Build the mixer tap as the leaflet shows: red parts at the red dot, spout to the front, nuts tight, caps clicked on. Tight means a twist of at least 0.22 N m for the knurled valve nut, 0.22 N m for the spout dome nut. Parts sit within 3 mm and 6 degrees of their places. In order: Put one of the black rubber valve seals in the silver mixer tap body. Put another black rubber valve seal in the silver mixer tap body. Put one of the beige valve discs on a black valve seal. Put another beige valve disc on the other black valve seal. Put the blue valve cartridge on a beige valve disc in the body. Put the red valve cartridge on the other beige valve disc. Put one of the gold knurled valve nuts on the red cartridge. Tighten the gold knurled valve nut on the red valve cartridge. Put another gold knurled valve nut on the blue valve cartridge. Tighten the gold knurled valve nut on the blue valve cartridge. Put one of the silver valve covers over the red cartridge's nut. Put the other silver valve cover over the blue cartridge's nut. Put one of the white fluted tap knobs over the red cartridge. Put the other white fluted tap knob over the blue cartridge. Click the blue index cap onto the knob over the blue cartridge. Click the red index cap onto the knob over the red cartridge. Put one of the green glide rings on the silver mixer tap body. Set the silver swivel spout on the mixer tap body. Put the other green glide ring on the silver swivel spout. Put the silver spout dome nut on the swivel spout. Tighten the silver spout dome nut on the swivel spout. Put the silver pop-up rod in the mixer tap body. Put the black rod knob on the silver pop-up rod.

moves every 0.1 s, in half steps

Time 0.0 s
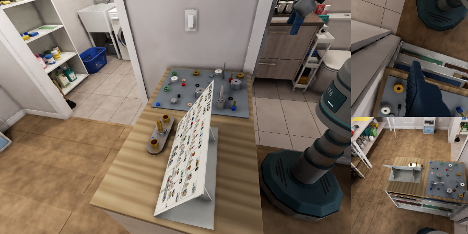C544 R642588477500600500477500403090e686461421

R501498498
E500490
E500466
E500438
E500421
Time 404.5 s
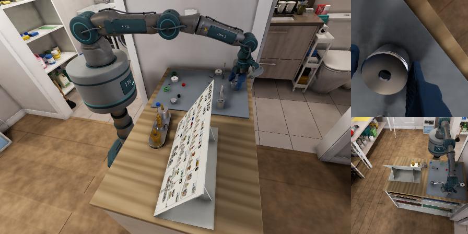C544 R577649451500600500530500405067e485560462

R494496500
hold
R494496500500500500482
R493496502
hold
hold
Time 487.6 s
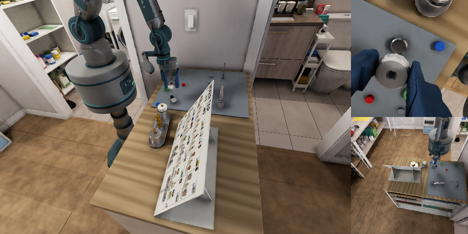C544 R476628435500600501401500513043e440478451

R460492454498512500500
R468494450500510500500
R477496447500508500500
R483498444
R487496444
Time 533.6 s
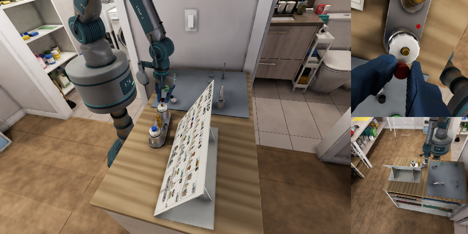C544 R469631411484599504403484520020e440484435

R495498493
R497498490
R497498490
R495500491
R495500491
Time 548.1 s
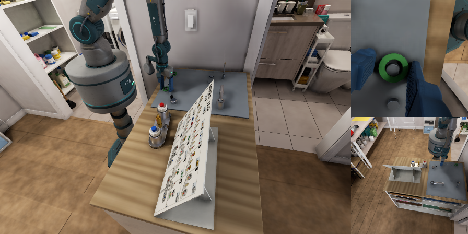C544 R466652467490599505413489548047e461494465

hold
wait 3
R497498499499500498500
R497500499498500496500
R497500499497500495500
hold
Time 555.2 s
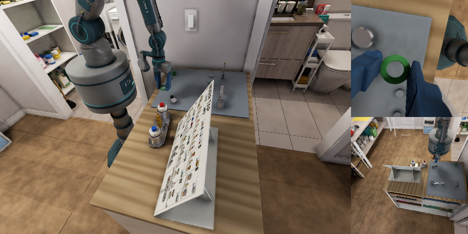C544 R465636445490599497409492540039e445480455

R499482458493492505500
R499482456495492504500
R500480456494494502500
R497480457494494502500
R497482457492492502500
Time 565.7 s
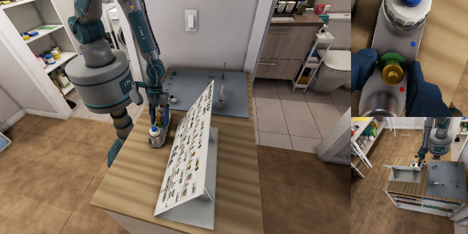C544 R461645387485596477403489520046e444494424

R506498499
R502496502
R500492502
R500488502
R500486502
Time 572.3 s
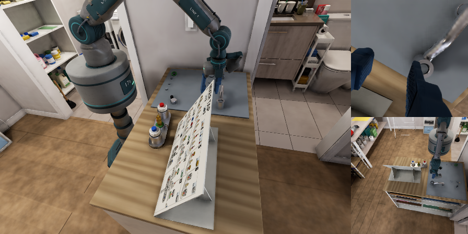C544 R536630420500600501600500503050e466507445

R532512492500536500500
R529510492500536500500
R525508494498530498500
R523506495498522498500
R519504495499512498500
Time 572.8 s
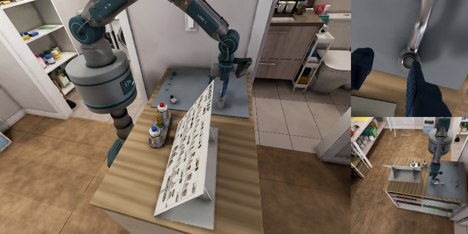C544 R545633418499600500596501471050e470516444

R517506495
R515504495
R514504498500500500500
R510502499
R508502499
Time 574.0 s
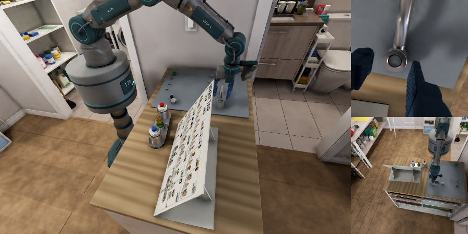C544 R551635416500600500595500469050e473522443

R496506501500498500500
R496512499500496500500
R497518499499494498500
R497522499499494498500
R496526499500494500500
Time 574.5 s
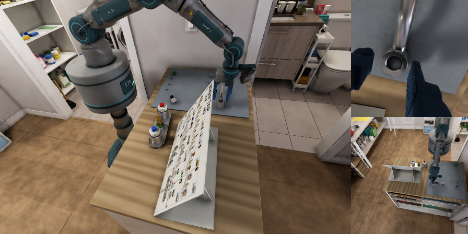C544 R550640416500600500596500473050e474524443

R496526499498496501500
R496524499
R496524501
R496524501
R496522501
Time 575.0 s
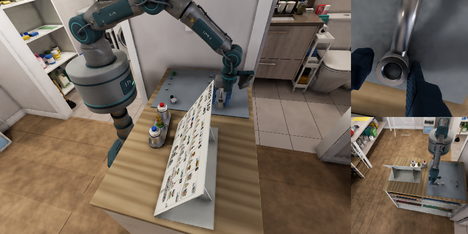C544 R550648416500600500597500474050e475529442

R496518501
R497514503
R497508503
hold
R496498501
hold
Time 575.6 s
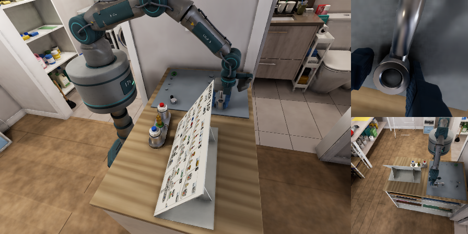C544 R549651416500600500597500474050e476531442

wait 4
R498496501
hold
hold
hold
R496498501500500500483
R494498502
hold
hold
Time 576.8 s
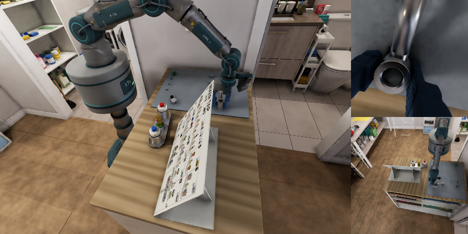C544 R549651416500600500597500474039e475530442

hold
R496496501500500500492
hold
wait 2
R496496501500500500490
hold
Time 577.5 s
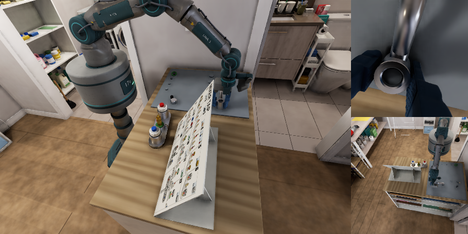C544 R549651416500600500597500474039e475530442

hold
R497494503
R497492503
R497490503
R496488501
R496486501
R496486501
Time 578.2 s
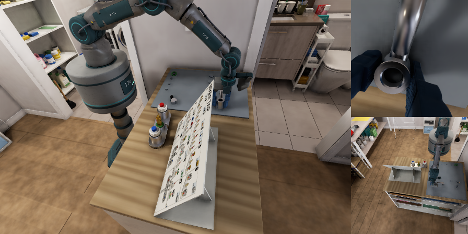C544 R549650416500600499597500474039e475529442

R498488501
R499488502
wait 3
R498496501
hold
hold
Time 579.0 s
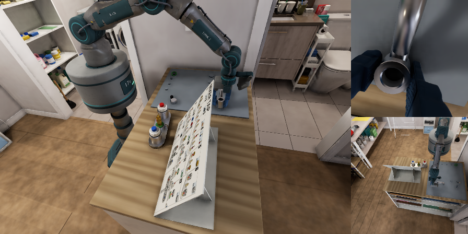C544 R549648416500600499597500474039e475529442

hold
R498494501
R498490501
R498486501
R498484501
R498484501
R499484502
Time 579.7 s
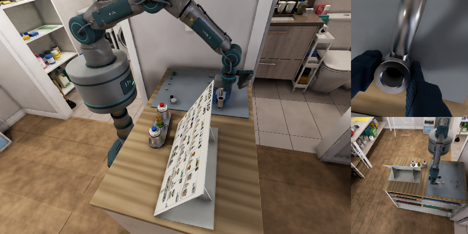C544 R549646416500600499597500474039e475527442

R499484502
R499484502
R496484501
R496484501
R496484501
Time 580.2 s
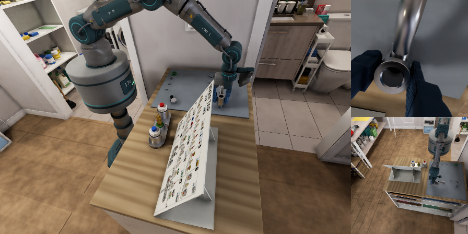C544 R549643416500600499597500474039e474525443

R499484502502500499500
R499482502
R496482501
R496482501
R497484503
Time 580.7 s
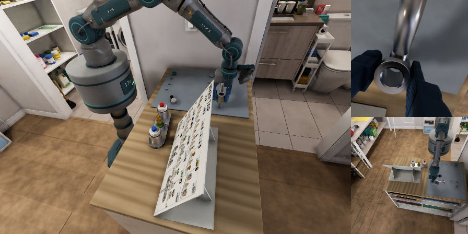C544 R549640416500600500597500474039e473523443

R499486502
R499488502
R500490500
hold
hold
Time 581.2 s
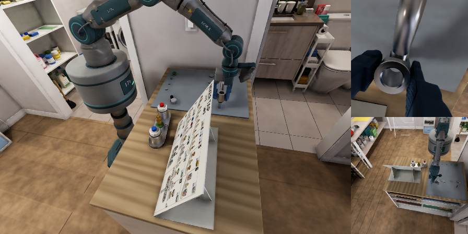C544 R549638416500600500597500474039e473522443

hold
hold
R496492501
R496490501
R494486502502500499500
R495484503
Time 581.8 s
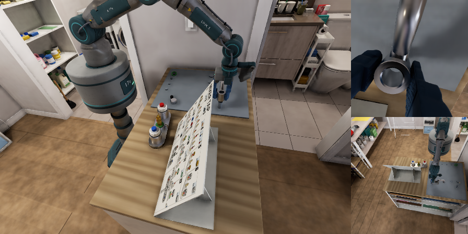C544 R549637416500600500597500474039e472521443

R495480503
R492478502501496502500
R490474503501490502500
R486472501502484500500
R482472502502480500500
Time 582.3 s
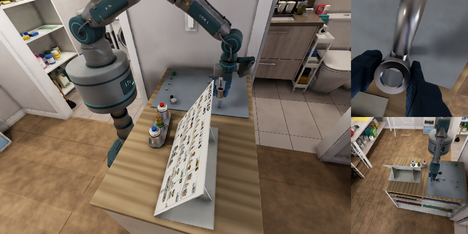C544 R547631416500600500599500483039e470517443

R474476503502476500500
R468480505500476502500
R464484504500478502500
R462486502502478500500
R462488503502478500500
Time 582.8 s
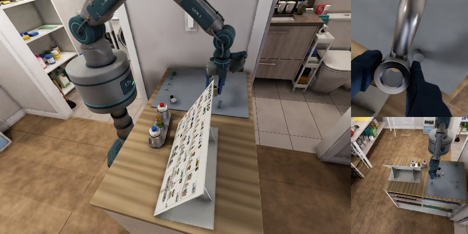C544 R538628416500600501600500504039e466508444

R460490503500476500500
R462494503500476502500
R461494504502478502500
R461494502502478502500
R459494502502478500500
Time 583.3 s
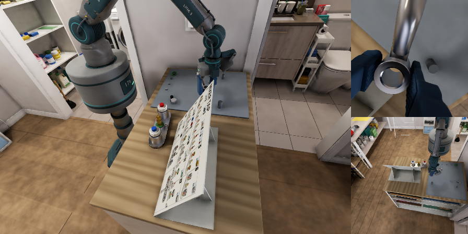C544 R529627417500600500597500526039e461501444

R460494503500478500500
R460494503500476500500
R461494502501476503500
R461494502501478503500
R462494501502478501500
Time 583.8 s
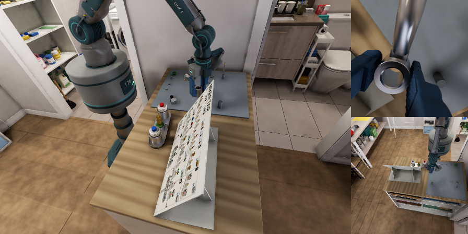C544 R519627417500600500589500545039e457496443

R461494503500478500500
R460494503499478502500
R460494504501476503500
R462496504502476501500
R462494502502478501500
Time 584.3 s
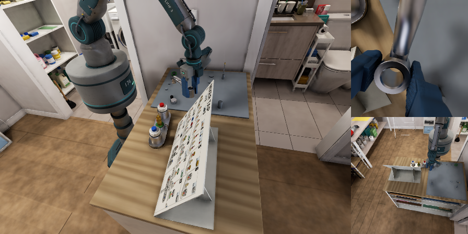C544 R509626417500600500577500564039e452491443

R460494502500478503500
R462494499499478502500
R462494497500478500500
R460494494501478501500
R462494488501476501500
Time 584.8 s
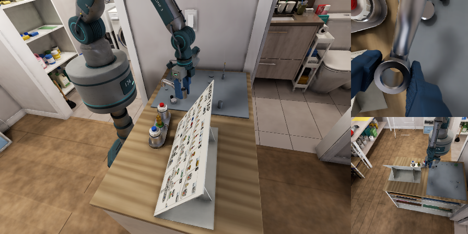C544 R499626416500600500562500578039e447486443

R463496487500476503500
R465496487500478503500
R465496488500478500500
R466496484500478500500
R466498480499478503500
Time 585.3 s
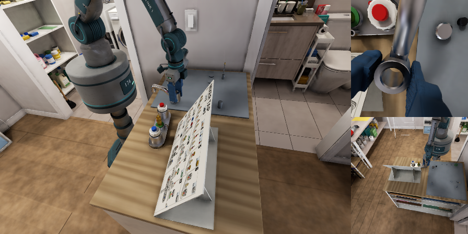C544 R490626411500600500544500590039e443484440

R467498479499476503500
R469498481501476502500
R468496481500478500500
R469496479500478500500
R468496479499478503500
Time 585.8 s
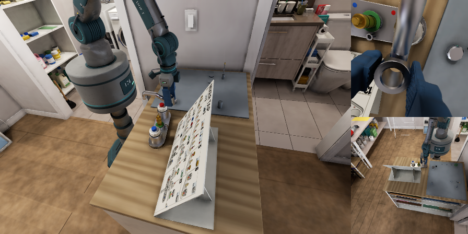C544 R483626405500600501524499597039e439483436

R470496479499478502500
R473496481
R475496484500496500500
R477496485
R480496487
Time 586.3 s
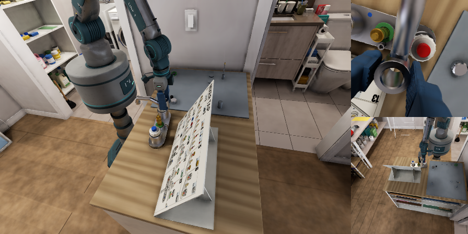C544 R476626400500600501516499599039e435482433

R482496489498500502500
R484498490
R487496494
R489496498
R494494499
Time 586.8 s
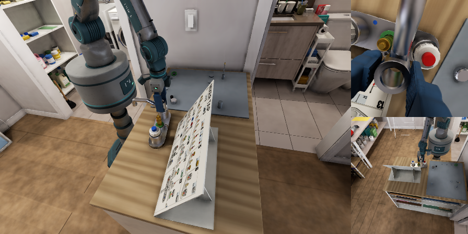C544 R473626398499600500516500599039e434482432

R496496499
hold
hold
hold
R494496499
R491496493
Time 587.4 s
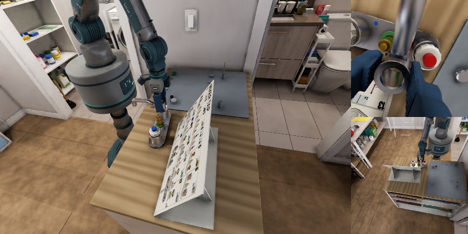C544 R473626397499600500516500599039e434482431

R486496488
R483496483
R481498481
R481502481498500500500
R486510486
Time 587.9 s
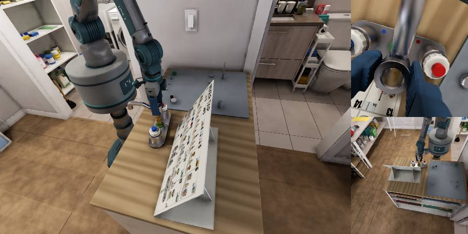C544 R469627393500600500516500599039e431482428

R491518495
R496516499500500500500
R498510502
hold
hold
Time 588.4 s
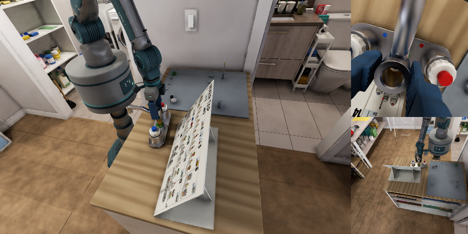C544 R468631391500600500516500599039e433485426

R498496502
hold
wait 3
R498496500
R498498498
hold
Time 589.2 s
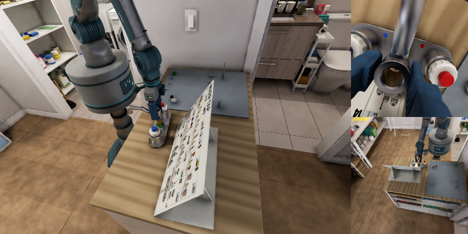C544 R468632391500600500516500599039e433485425

R498500502
hold
R499500504
hold
R498500502
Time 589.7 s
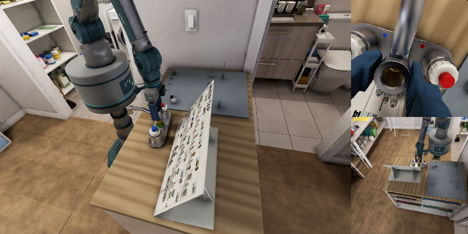C544 R468632391500600500516500599039e433486425

hold
R498500500
R498500502
R498500502
R498500502
R498502502
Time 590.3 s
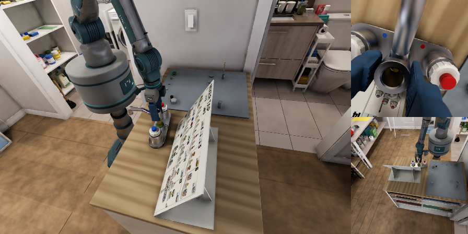C544 R468633391500600500516500599039e434486425

R498496502
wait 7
R499498504
R499500504
hold
R498498502
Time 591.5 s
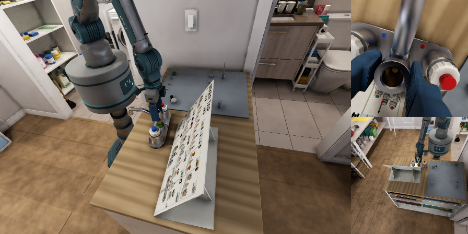C544 R468634391500600500516500599039e434486424

R498498502
hold
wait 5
R496498503
R496500503
R498500502
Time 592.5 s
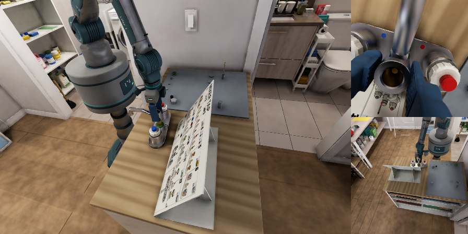C544 R468634391500600500516500599039e434487424

R498502502
R498502502
R498496502
R500496502
hold
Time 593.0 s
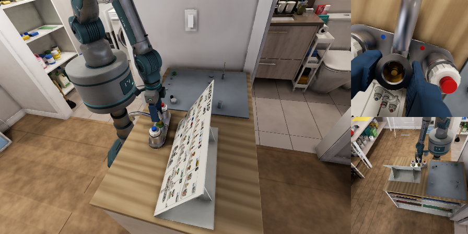C544 R467635391500600500516500599039e434487424

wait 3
R502496502
R502496502500498502500
R502496502501498504500
R502496502499498506500
R502498502499500508500
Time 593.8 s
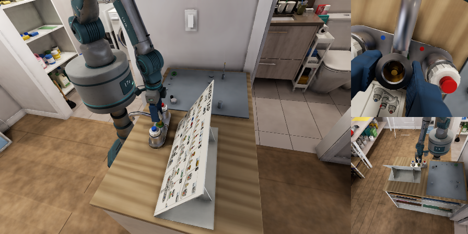C544 R467635391497600501516500599039e435488424

R504498501502500510500
R504498501502498510500
R504498501502498510500
R504498501501498508500
R504496501501498508500
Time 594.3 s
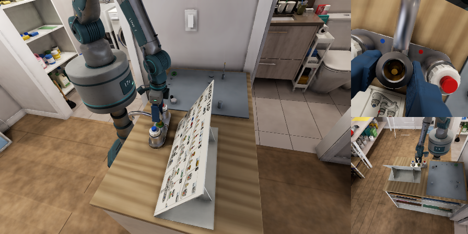C544 R467635391487599502516500599039e439490424

R504498501501498508500
R504498501502498510500
R504498501501498508500
R504496501501500506500
R504496501501500504500
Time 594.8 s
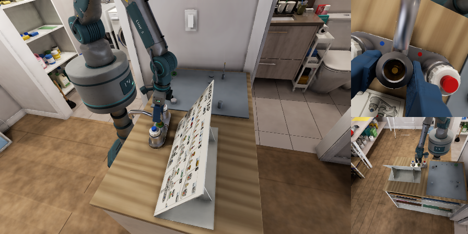C544 R467635391478597504516500599039e442493424

hold
R504496501498498500500
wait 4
R504496501
R504498501
R502500502
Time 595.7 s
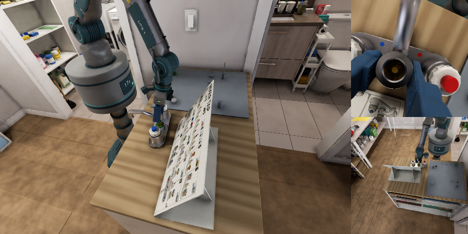C544 R467635391476597504516500599039e442494424

hold
R502502502
R502502502
R502504502
R502502502
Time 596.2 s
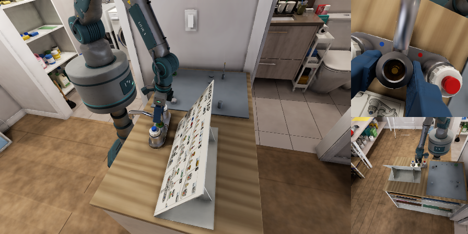C544 R467636391476597504516500599039e443494423

R502502502
R500496502500500500500
hold
hold
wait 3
R502496502500498500500
